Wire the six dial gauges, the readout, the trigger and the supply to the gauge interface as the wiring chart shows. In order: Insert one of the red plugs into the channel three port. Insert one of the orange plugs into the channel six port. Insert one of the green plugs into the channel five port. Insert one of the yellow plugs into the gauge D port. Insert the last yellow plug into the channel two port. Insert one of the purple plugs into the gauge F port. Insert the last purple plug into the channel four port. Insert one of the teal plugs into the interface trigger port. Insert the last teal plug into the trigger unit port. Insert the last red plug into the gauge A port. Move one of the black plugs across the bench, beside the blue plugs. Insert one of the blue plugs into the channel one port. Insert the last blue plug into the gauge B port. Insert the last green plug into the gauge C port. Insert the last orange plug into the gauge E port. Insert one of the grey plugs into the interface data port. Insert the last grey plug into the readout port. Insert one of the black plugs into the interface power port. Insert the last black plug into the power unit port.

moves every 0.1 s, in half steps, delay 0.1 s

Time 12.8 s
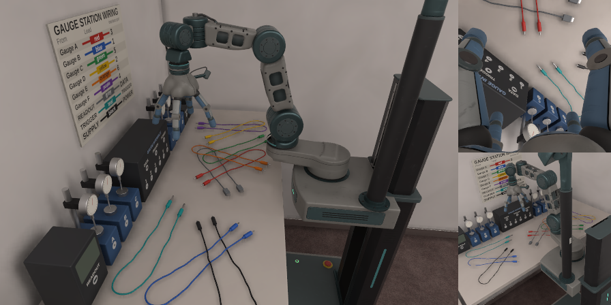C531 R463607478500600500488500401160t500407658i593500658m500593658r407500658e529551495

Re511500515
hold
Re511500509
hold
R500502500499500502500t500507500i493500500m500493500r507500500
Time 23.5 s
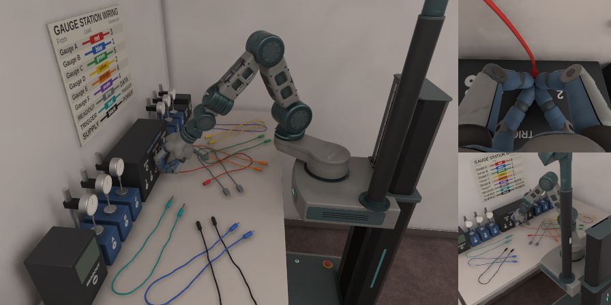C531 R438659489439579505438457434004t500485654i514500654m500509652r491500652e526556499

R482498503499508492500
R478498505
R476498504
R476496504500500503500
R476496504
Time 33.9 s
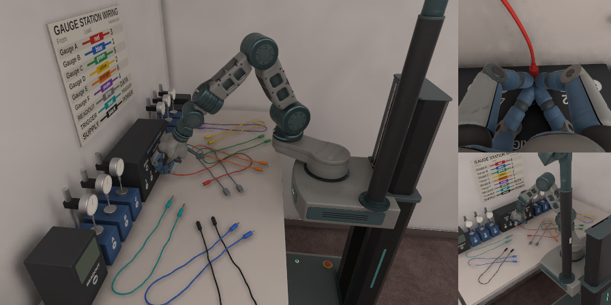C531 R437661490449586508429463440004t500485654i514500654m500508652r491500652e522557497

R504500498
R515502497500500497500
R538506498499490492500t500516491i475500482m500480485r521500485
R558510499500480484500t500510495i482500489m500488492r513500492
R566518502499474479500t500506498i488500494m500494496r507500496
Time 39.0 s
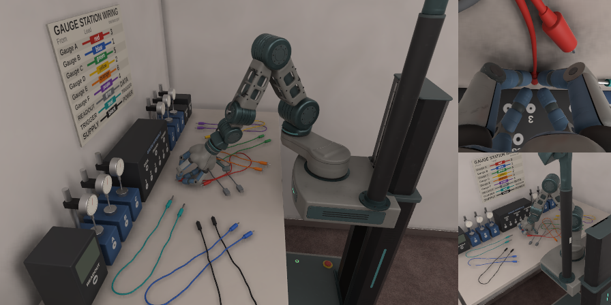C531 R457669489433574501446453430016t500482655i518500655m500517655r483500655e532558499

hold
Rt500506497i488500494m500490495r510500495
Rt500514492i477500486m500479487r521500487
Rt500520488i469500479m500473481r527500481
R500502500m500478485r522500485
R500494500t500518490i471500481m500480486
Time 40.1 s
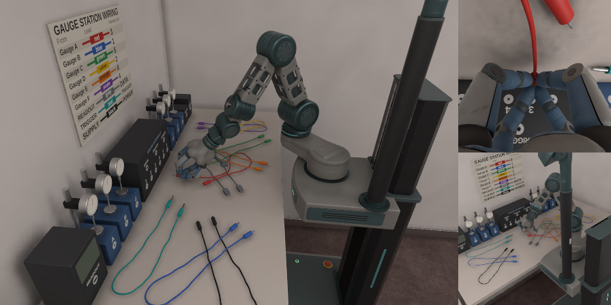C531 R454663489434575502445453431007t500483655i516500655m500510651r491500651e536556501

R442476504501506493500m500495498
R446492505499506494500
R462502505t500508496i487500493m500494497r506500497
R477504502
hold
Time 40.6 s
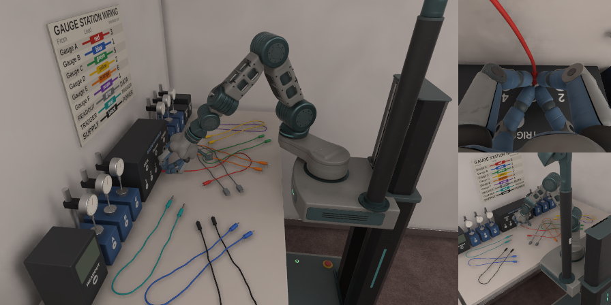C531 R442660490438579504439456434008t500483655i517500655m500510652r490500652e531557502

hold
hold
hold
hold
hold
hold
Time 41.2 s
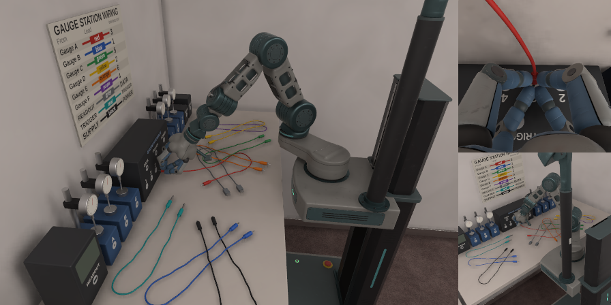C531 R441660490438578504440456434008t500483655i517500655m500510652r490500652e530557502

R500500500501502506500
R499500502501502508500
R497500500501504511500
R499502502501504511500
R496500499
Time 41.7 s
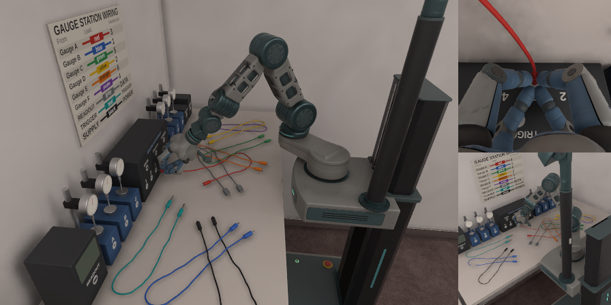C531 R441660491433574506441452435008t500483655i517500655m500510652r490500652e530558500

R494500501
R490500502
R492500501
hold
R497498500
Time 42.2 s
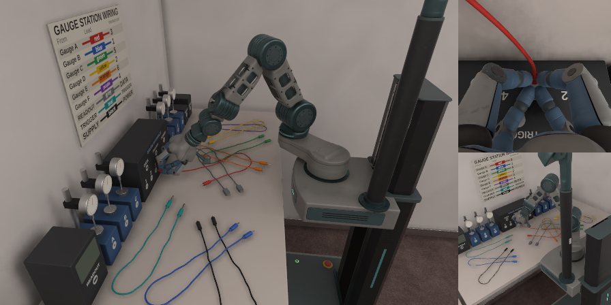C531 R439660491432573506442451435008t500483655i517500655m500510652r490500652e529558500

hold
hold
R497502500501502511500t500512494i481500489m500489493r511500493
R497502500502502520500t500514493i478500487m500485491r515500491
R492502501502500517500t500516491i474500484m500482488r518500488
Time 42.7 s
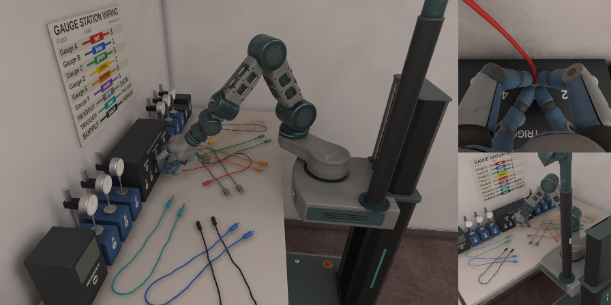C531 R439660491429570507444449435007t500483655i517500655m500510652r490500652e528559498

R485500503t500518490i472500482m500480486r520500486
R485502503500500503500t500515491i476500483m500476483r523500483
R486500501i476500483
R486500501t500495505i506500506m500506506r494500506
R487500503
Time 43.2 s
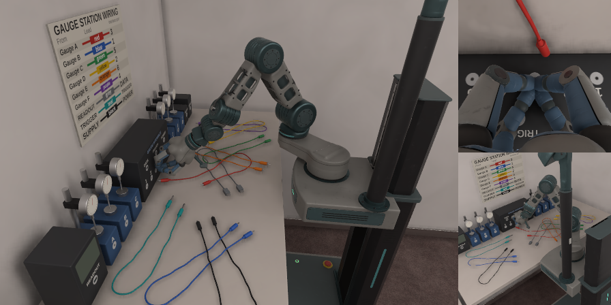C531 R435660491425565508447446435001t500489653i509500652m500509652r491500652e526561498

R487498503t500497504i504500504m500505505
Rt500502502i499500502m500502504r497500504
Rt500509495i486500492m500492496r508500496
Rt500518489i472500482m500479486r521500486
Rt500520487i469500479m500475482r525500482
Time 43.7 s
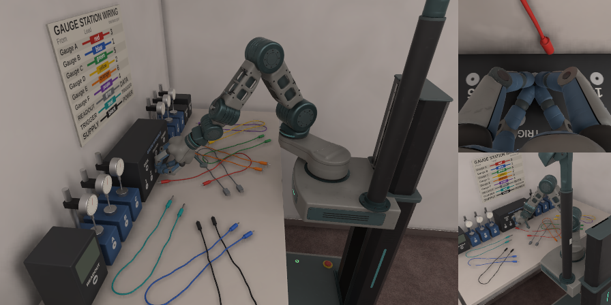C531 R436660491425566507446446435002t500488656i511500656m500509654r491500655e526560498

Rt500498502i502500502m500505503r495500503
R497502500500500500500t500497501i501500500m500505502r495500502
Rt500499500i500500499
Ri497500498m500503501r498500501
Rr498500501
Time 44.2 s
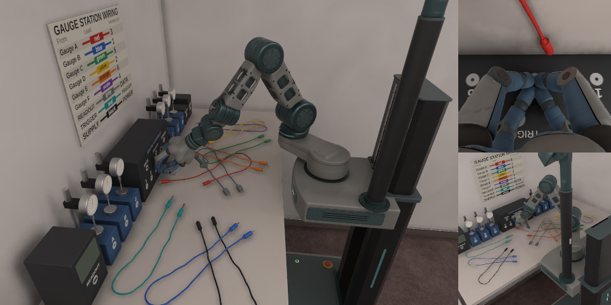C531 R436660491425566507446446435005t500487656i512500656m500511654r489500654e526560498

hold
Rt500502500
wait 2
Rr497500501
Rt500500499i499500499m500504501r496500501
Rt500495500i504500500m500510502r490500502
Rt500490500i510500501m500515503r485500503
Rt500490501i511500501m500515504r484500504
Ri508500501m500516505r484500505
Rm500515506r485500506
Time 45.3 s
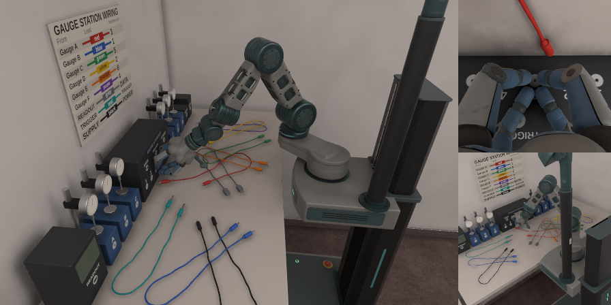C531 R436660491425566507446447435017t500479657i520500657m500515653r485500653e526560498

Rm500515506r485500506
R492496501m500516507r484500507
R494494501m500517507r483500507
R499490502m500517507r482500507
R506480499m500517506r483500506
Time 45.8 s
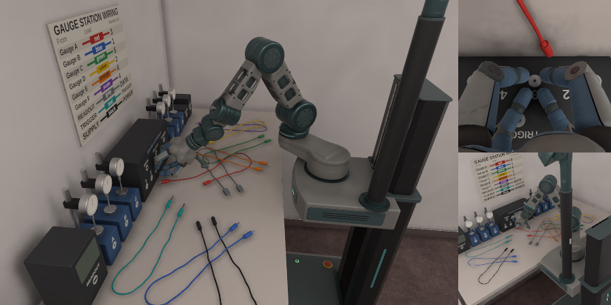C531 R437660491426566507446447435023t500476658i523500657m500519655r481500655e527560498

R517470498r484500505
R528468497m500512504r488500504
R535474498m500506502
R533482498m500493498r507500498
R523490498m500489496r511500496
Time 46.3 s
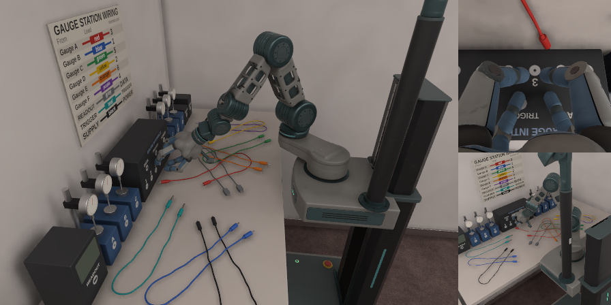C531 R444653491425566507447446435039t500476658i524500657m500535662r465500661e536555500

R511498496
R504500498r506500498
hold
hold
R494508498500492500500m500499500
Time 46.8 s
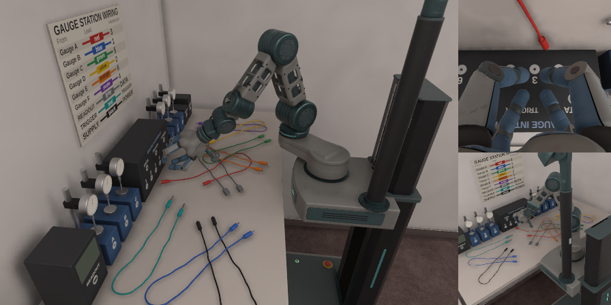C531 R447652490425566507446446435029t500476658i524500657m500525658r476500658e537555500

R488520495500482500500
R484536492500468500500
R479542488500460500500
R482536490500464500500
R487524494500474500500
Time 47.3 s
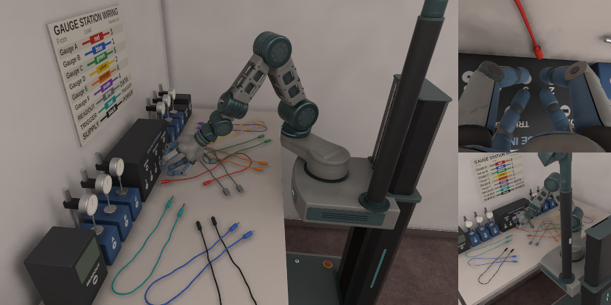C531 R442660488425566490463447424028t500476658i524500657m500524658r476500658e530559505

R493512496499486502500
hold
hold
hold
R502510501500496500500
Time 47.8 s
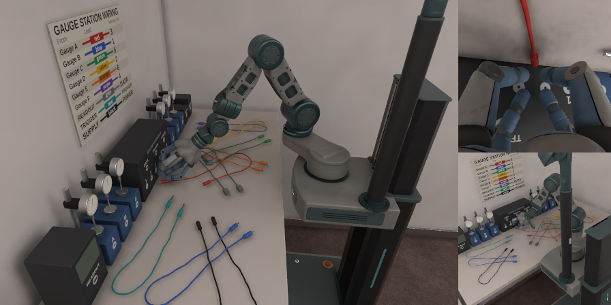C531 R441662487426565484470446421028t500476658i524500657m500524658r476500658e529560507

R502522501500492500500
R500530500500492500500
R500532500500492500500
R500524500
R502514501
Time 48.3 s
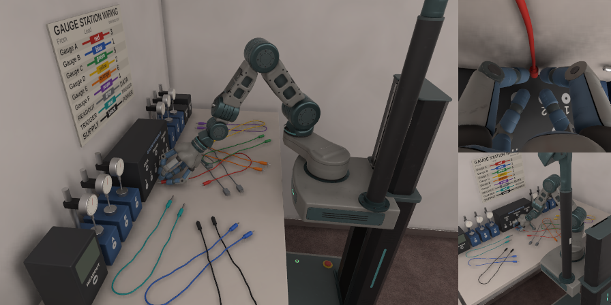C531 R441668487427565479475446419027t500477657i523500657m500524658r476500658e524564509

hold
R501510498i503500501
Rt500497502
Rt500496502i504500502
Rt500503502i498500502m500494500r506500500
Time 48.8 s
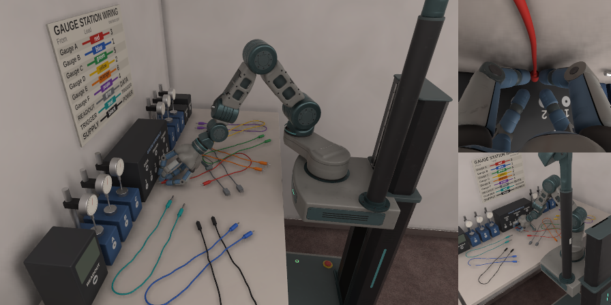C531 R441669487427565479476446419025t500479656i521500656m500524658r476500658e524564509

Rt500500501i500500501m500498499r503500499
Rt500502499i497500498m500494497r506500497
Rt500501498i496500497m500494497r506500497
Rt500504498i494500497m500493497r507500497
hold
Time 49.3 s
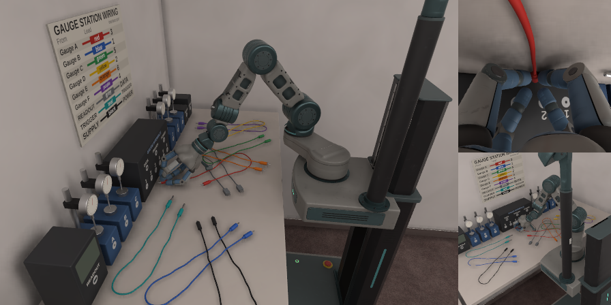C531 R441669487427565479475446419016t500481656i519500656m500517655r483500655e524564509

Ri495500499m500497499r503500499
hold
hold
Rt500509496i486500494m500491496r509500496
Rt500517491i475500485m500480488r520500488
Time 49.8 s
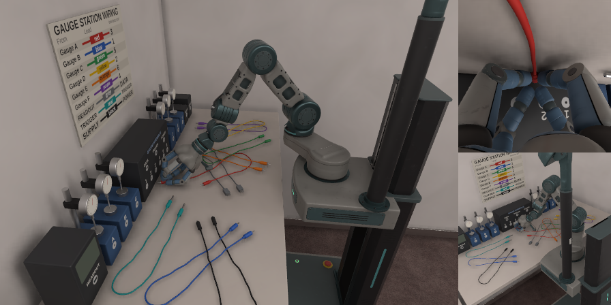C531 R441669487427565479475446419012t500482656i518500656m500513654r487500654e524564509

Rt500522487i467500478m500473481r526500481
R500502500i468500478m500476482
R500496500t500521487i468500478m500476482r524500482
R500488500
R502476501501502498500t500519489i471500481m500479485r521500485
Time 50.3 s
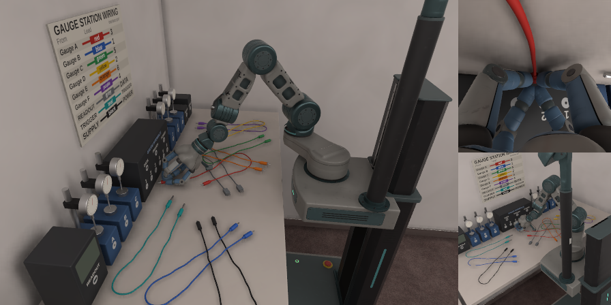C531 R441669487427565479475446419006t500484655i516500655m500509652r491500652e524564509

R504466501501508496500t500513493i479500487m500486491r513500491
R512460502500520490500t500508496i487500493m500494497r506500497
R517462504503532484500t500509496i485500492m500492496r508500496
R515470507504540480500t500512494i481500489m500488493r512500493
R507480511503542481500t500515492i477500487m500484490r516500490
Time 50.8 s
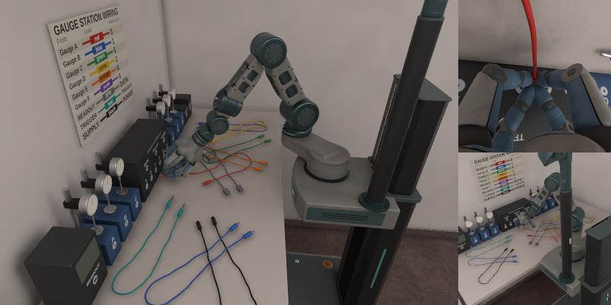C531 R444660488431572492457450424008t500483656i517500656m500510653r490500653e533556504

R494492511501532486500t500518490i474500484m500481487r519500487
R484502507500520490500t500520489i471500481m500478485r522500485
R481506505t500518490i472500482m500480486r520500486
R485506503t500513494i480500489m500487492r513500492
R493504502t500508496i486500493m500494496r506500496
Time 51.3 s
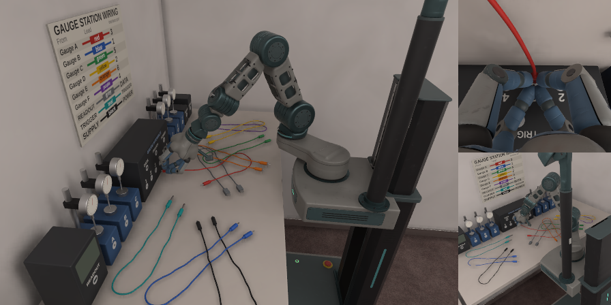C531 R442659490438578505439456435005t500484655i516500655m500509653r491500653e530556501

R497502500m500493496
Rt500509496r507500496
hold
hold
R500498500501502506500
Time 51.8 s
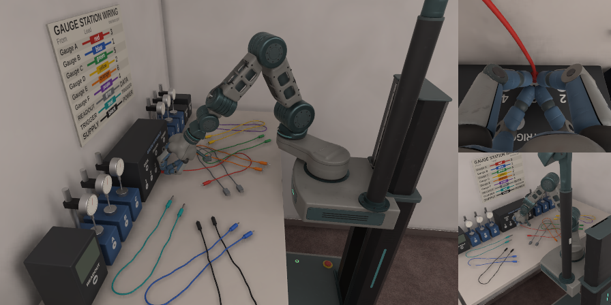C531 R441660491438578505439456435007t500483656i517500656m500510653r490500653e529557500

R500498500501502508500
R501500498501502511500
R502502501501502514500
R500502500502502517500
R500500500502504517500
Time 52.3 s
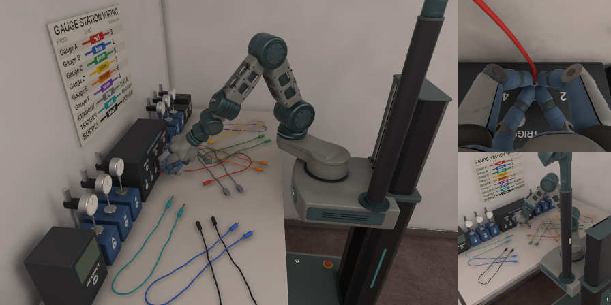C531 R441660491431572507442450435007t500483656i517500656m500510653r490500653e529558498

R498500499501502511500
R496500499502500507500
R493500502
R490500502
R489500501
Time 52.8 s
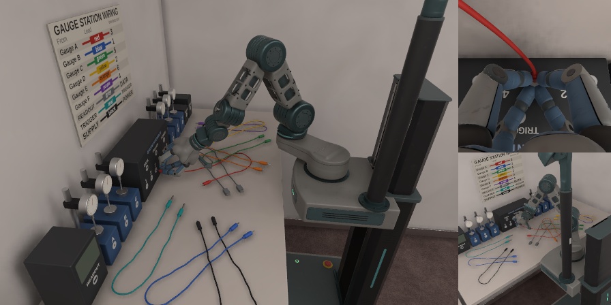C531 R440660491425566509446447435007t500483656i517500656m500510653r490500653e527559496

R489500501
Rt500512494i481500490m500489493r512500493
R492498501499502502500t500515492i478500487m500485491r515500491
R494500501t500517490i475500484m500482488r518500488
Rt500519489i472500482m500479486r521500486
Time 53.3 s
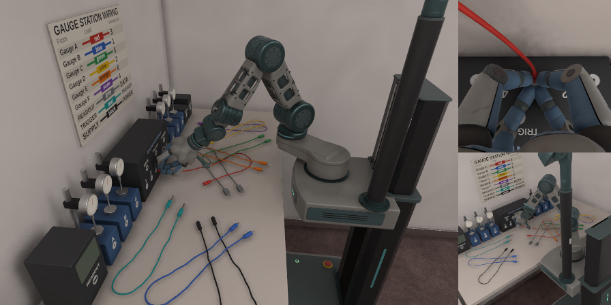C531 R438660491425566509445447436006t500484656i516500656m500509653r491500653e527559496

Rt500521488i469500479m500476483r524500483
Rt500522487i468500478m500475482r525500482
Rt500521487
R497502500
R492502501
R486500501
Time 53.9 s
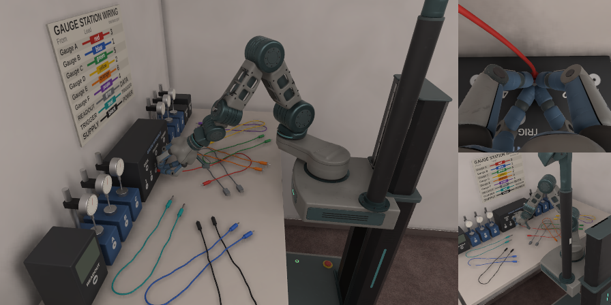C531 R438660491425566509445447436005t500485655i515500655m500509653r491500652e526559496

R479500503
R475500505
R471500504
R468500504
R471498504
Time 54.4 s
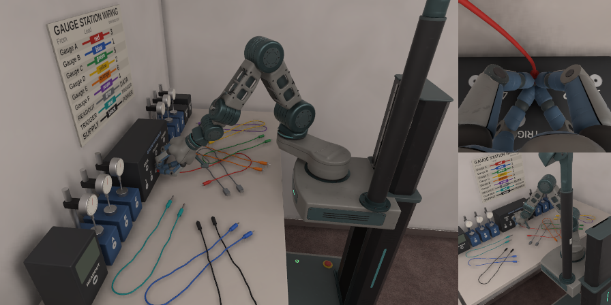C531 R437660491427567509444448436003t500486655i514500655m500509653r491500652e525559496

hold
R476500504501500506500
R476500504
R479500503m500476482r524500482
R487500503t500513493i478500486m500484489r516500489e502506501
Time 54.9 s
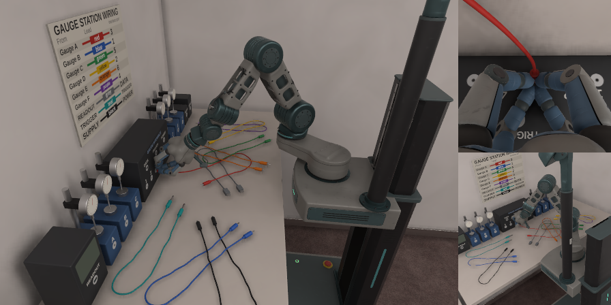C531 R436660491427568509444448435004t500486655i514500655m500509653r491500652e525560497

R496500502t500501499i495500496m500501499r499500499
R499500502t500492502i508500502m500513504r487500504
R502500501t500490503i510500503m500514505r486500505
R503502500t500489503i511500503
R503500500500500503500t500492503i509500503m500510504r490500504
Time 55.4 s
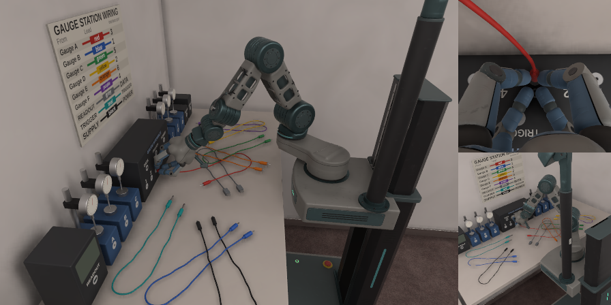C531 R437660491425566509445447436022t500476657i522500657m500517655r482500655e526560497

R508502499501500508500t500498501i503500501m500510503r491500503
R518502500501500511500t500502500i499500500m500509503r491500503
R523502498501498511500t500503499m500508502
R521502497502498510500m500501500r499500500
R513502497501500506500m500497499r503500499
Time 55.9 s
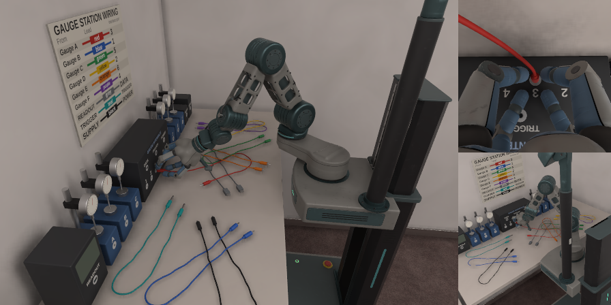C531 R441660491420559509450443435032t500476658i525500658m500528658r473500659e527560494

hold
hold
Rt500506500i494500500m500494500r507500500
Rm500495500r505500500
Rt500507497i488500495m500489495r511500495
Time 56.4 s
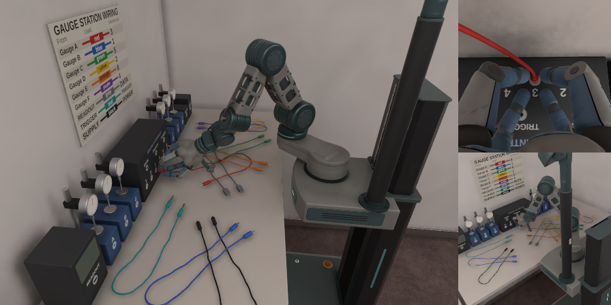C531 R442660491420559509451442435024t500479658i522500658m500522658r478500658e527561493

Rt500504500i495500500m500495500r505500500
Rt500504501i496500501m500496501r504500501
Ri499500502r501500502
Rt500503500i497500501m500497501r503500501
Rt500509496i488500494m500488494r512500494
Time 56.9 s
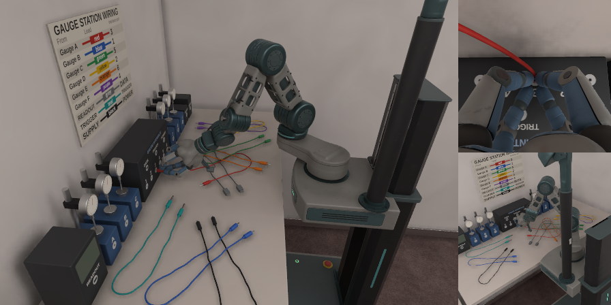C531 R442660491420559509451442435010t500485658i514500658m500515658r486500658e527561493

Rt500511494i484500491m500484491r516500491
Rt500509496i488500493m500489494r511500494
Rt500505498i492500496m500493497r507500497
R494500501t500504498i493500497m500494497r506500497
R489500501t500503498i494500497m500495497r505500497
R482500503m500495497r505500497
